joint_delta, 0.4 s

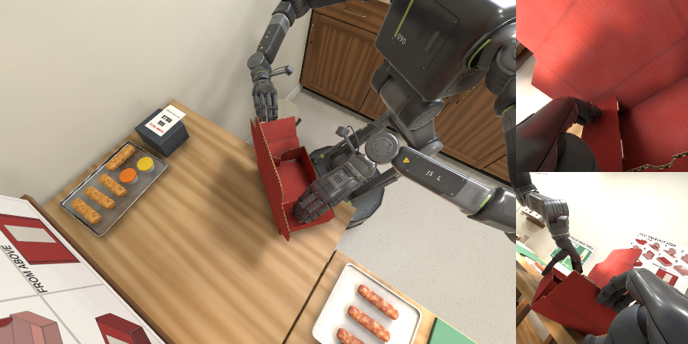R joints 57 45 -82 90 0 34 62, 469 -33 940, 18 77 -61, 14 60 79, 46, tips 15 17 125, 21 76 126, 4 79 126, -12 77 121, -27 79 109. L joints 60 63 -79 126 15 -75 79, 467 271 924, 26 13 -96, -95 -11 -28, 96, tips 15 12 123, 21 -106 124, 4 -104 126, -12 -107 121, -28 -105 102. Torso joints 322. Base. Camera 682 444 1539, -15 -45 -88, -94 34 -1

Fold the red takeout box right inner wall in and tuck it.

R555458468527484417545499t500499500i500500500m500499500r500499500l500500500 L500498498492521509493491t500500501i500500500m502510502r500500500l500500500 B500500500
